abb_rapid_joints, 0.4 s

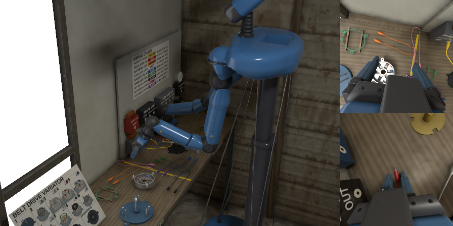R joints -6 29 46 -29 -87 115, 556 -274 23, -13 -49 -86, -97 25 0, 26. L joints 18 0 115 8 -91 -16, 501 322 170, 42 0 -91, 0 -100 0, 94. Torso joints 788. Base. Camera -481 1936 1256, 40 -82 -41, -90 -44 1
T_ROB_R: MoveAbsJ [-5.8,29.1,46.0,-28.5,-87.2,114.8], vmax, fine, tool0;
T_ROB_R: g_MoveTo 25.7;
T_ROB_L: MoveAbsJ [18.2,0.4,115.0,7.7,-91.4,-16.1], vmax, fine, tool0;
T_ROB_L: g_MoveTo 94.0;
Set_torso [787.7];
Set_base [0.0,0.0,0.0];

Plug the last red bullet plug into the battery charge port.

T_ROB_R: MoveAbsJ [-5.7,29.0,45.9,-28.4,-86.7,114.8], vmax, fine, tool0;
T_ROB_L: MoveAbsJ [18.2,0.5,114.9,7.8,-91.4,-16.2], vmax, fine, tool0;
Set_base [-0.1,0.0,0.0];
